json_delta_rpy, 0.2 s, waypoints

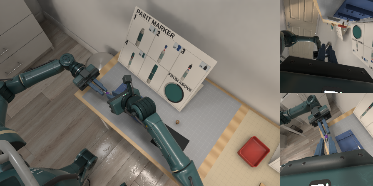R 448 115 182, 0 77 -64, 96 -18 -22, 15. L 448 179 131, 0 -100 -9, 100 0 0, 10. Base. Camera 286 -167 898, 31 26 -91, 64 -76 0

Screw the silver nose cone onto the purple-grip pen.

{"right": {"position": {"x": 0.0, "y": -0.1, "z": -0.1}, "rotation": {"roll": -3.0, "pitch": -20.8, "yaw": 18.3}}, "left": {"position": {"x": 0.0, "y": -0.1, "z": 0.0}, "grip": 0.00}, "base": {"forward": -0.1, "left": 0.2, "turn_left": 0.0}}
